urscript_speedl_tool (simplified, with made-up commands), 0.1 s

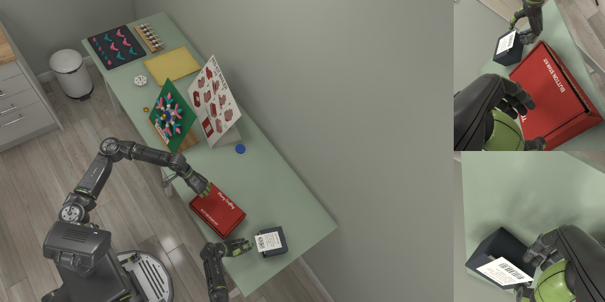R 253 1501 310, 94 0 33, 0 100 0, 32, tips 16 25 123, 21 71 125, 4 73 125, -12 73 122, -28 75 109. L 7 1439 549, 14 98 16, -76 0 65, 39, tips 15 -20 124, 21 -74 125, 4 -74 125, -13 -75 122, -27 -77 109. Base. Camera 2444, 9 88 47, 100 -10 0

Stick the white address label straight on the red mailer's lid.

right: speedl(in_tool([-0.005, 0.028, 0.045, 0.00, 0.00, 0.00]), a=5)
right: rq_move(174)
right: set_thumb([-0.006, -0.059, 0.015])
right: set_index([0.000, 0.001, 0.009])
right: set_middle([0.000, -0.013, 0.005])
right: set_ring([0.000, 0.000, 0.000])
right: set_little([0.000, 0.000, 0.000])
left: speedl(in_tool([0.000, 0.000, 0.000, 0.00, 0.00, 0.00]), a=5)
left: rq_move(150)
left: set_thumb([0.000, 0.000, 0.000])
left: set_index([0.000, 0.000, 0.000])
left: set_middle([0.000, 0.000, 0.000])
left: set_ring([0.000, 0.000, 0.000])
left: set_little([0.000, 0.000, 0.000])
set_base([0.000, 0.000, 0.00])
